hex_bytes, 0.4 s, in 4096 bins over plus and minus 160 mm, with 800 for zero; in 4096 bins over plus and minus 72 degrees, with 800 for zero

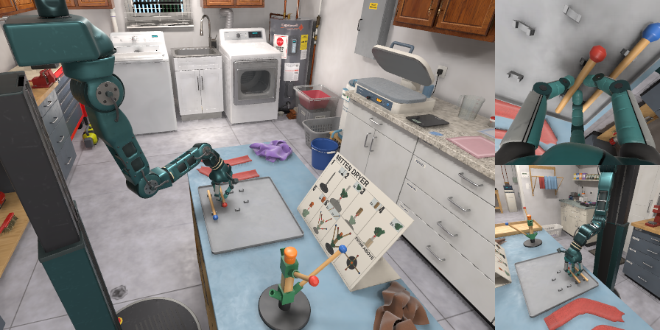R -107 797 1054, 0 100 0, -97 0 -26, 18, tips 0 -14 155, 17 10 152, -16 9 153. Base. Camera 834, 0 52 85, 100 -1 0

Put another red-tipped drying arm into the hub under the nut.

8767C270B7EA77987BF918007AD7F9800800800800800800800800800
